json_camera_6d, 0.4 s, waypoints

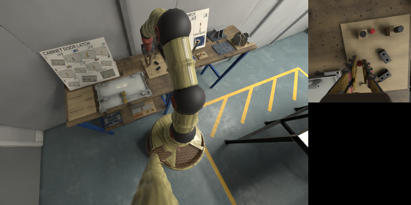R -50 -352 917, -1 39 92, 96 -25 11, 12. Base. Camera 755, 0 -39 -92
{"arm": {"position": [-0.050, -0.352, 0.917], "rotation": [-0.275, -0.888, 0.369, 0.961, -0.251, 0.113], "gripper": 0.012}, "base": [0.000, 0.000, 0.000]}

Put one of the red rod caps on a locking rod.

{"arm": {"position": [-0.096, -0.312, 0.850], "rotation": [-0.187, -0.975, 0.116, 0.973, -0.169, 0.155], "gripper": 0.006}, "base": [0.000, -0.001, 0.000]}
